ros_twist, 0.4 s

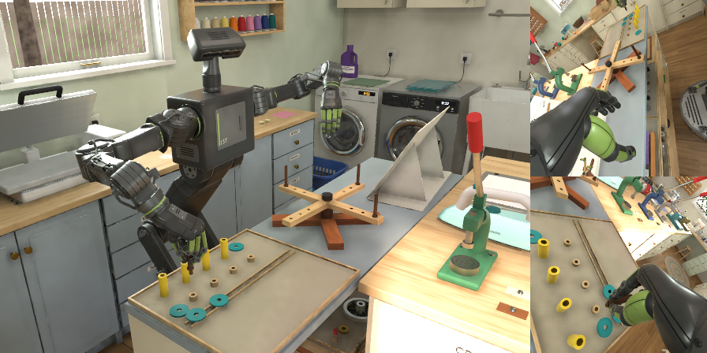R 430 -575 120, 0 0 -100, 84 54 0, 2, tips 15 35 124, 23 51 126, 7 53 125, -10 41 61, -21 40 55. L 317 288 206, -1 0 -100, -46 89 0, 72, tips 15 -3 124, 21 -90 125, 4 -90 126, -12 -91 121, -28 -93 108. Base. Camera 1088 -1209 663, -54 76 -36, 82 57 -2

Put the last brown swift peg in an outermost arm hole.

right_twist: {linear: {x: 0.017, y: 0.111, z: 0.074}, angular: {x: 0.00, y: 0.00, z: 0.00}}
right_gripper: {position: 0.000}
right_thumb: {thumb_x: 0.000, thumb_y: 0.000, thumb_z: 0.000}
right_index: {index_x: 0.000, index_y: 0.000, index_z: 0.000}
right_middle: {middle_x: 0.000, middle_y: 0.000, middle_z: 0.000}
right_ring: {ring_x: 0.000, ring_y: 0.000, ring_z: 0.000}
right_little: {little_x: 0.000, little_y: 0.000, little_z: 0.000}
left_twist: {linear: {x: 0.000, y: 0.000, z: 0.000}, angular: {x: 0.00, y: 0.00, z: 0.00}}
left_gripper: {position: 0.072}
left_thumb: {thumb_x: 0.000, thumb_y: 0.000, thumb_z: 0.000}
left_index: {index_x: 0.000, index_y: 0.000, index_z: 0.000}
left_middle: {middle_x: 0.000, middle_y: 0.000, middle_z: 0.000}
left_ring: {ring_x: 0.000, ring_y: 0.000, ring_z: 0.000}
left_little: {little_x: 0.000, little_y: 0.000, little_z: 0.000}
cmd_vel: {linear: {x: 0.000, y: 0.000}, angular: {z: 0.000}}
